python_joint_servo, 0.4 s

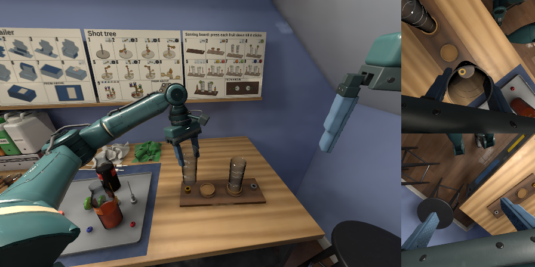R joints 120 29 -71 100 -55 115 -97, 338 -101 406, 0 0 -100, 0 100 0, 110. L joints 77 53 -59 98 98 -106 118, 451 246 202, -8 -23 -97, -95 32 1, 56. Torso joints 435. Base. Head 26 29. Camera 111 40 510, 79 38 -48, 43 -90 0
right.servo_j([2.093, 0.510, -1.244, 1.742, -0.964, 2.011, -1.689])
right.gripper.move(0.110)
left.servo_j([1.344, 0.924, -1.027, 1.715, 1.717, -1.846, 2.054])
left.gripper.move(0.056)
torso.move(0.435)
base.move(0.000, 0.000, 0.000)
head.move(0.450, 0.499)

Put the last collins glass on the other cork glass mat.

right.servo_j([2.093, 0.510, -1.243, 1.743, -0.963, 2.010, -1.688])
left.servo_j([1.314, 0.720, -1.092, 1.503, 1.608, -1.787, 1.886])
left.gripper.move(0.046)
